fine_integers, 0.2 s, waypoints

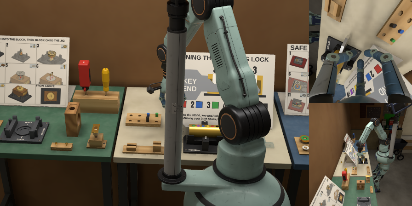R 378 222 113, 0 -7 -100, 100 -2 0, 22, tips 0 -19 146, 16 10 147, -16 9 146. Base. Camera -1268 193 1163, 85 5 -53, 7 -100 1
37846,22222,11303,22071,21679,-758,2188,0,-1908,14632,1619,981,14669,-1625,949,14611,0,0,0

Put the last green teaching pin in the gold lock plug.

39737,25660,10782,22199,21360,-838,2187,0,-1917,14632,1652,992,14682,-1609,951,14615,1,0,0
